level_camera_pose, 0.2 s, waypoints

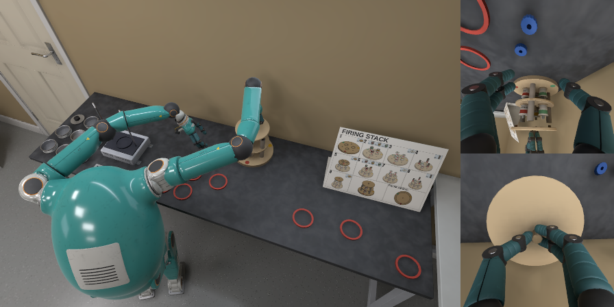R 58 1006 973, 0 100 0, -94 0 34, 3, tips 0 -15 144, 12 4 146, -12 7 146. L -185 1090 971, 52 85 0, -1 1 100, 71, tips 0 45 146, 12 -44 147, -12 -44 146. Base. Camera 1200, -4 78 62, 100 5 0
R515751493500600500406500534003t500500500i500500500m500500500 L454773493552585500499501600071t500500500i500500500m500500500 B500500500

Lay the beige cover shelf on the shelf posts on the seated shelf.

R514751493499600501416498554000t500519491i500486493m500484492 L454772493552585500499501600071
